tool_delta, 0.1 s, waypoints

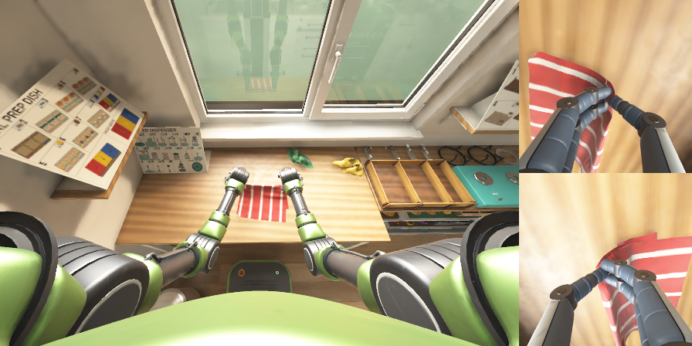R 144 901 466, 0 100 -1, -11 -1 -99, 0, tips 0 -5 144, 12 2 145, -12 5 146. L -97 902 465, 1 100 -2, -10 2 99, 0, tips 0 11 145, 12 -1 145, -12 0 146. Base. Head 0 58. Camera 1758, 0 85 53, 100 0 0

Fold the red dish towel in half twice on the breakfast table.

R501517473499499499500t500527483i500480488m500477487 L501482474t500473484i500520488m500523487 B500500500 E501500
